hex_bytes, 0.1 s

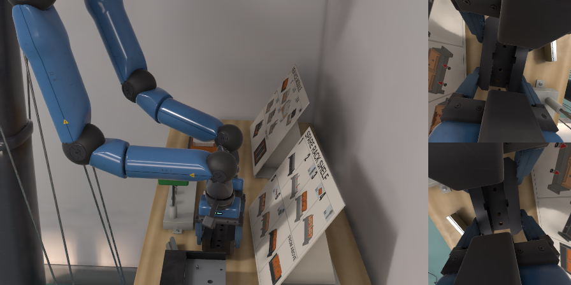R 40 794 1206, 2 98 17, 99 0 -10, 84. L 50 797 1286, -4 94 -35, -99 0 12, 80. Base. Camera 1700, 1 40 92, 100 -4 0

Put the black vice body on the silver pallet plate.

800800800800800800355800800800800800800415800800800
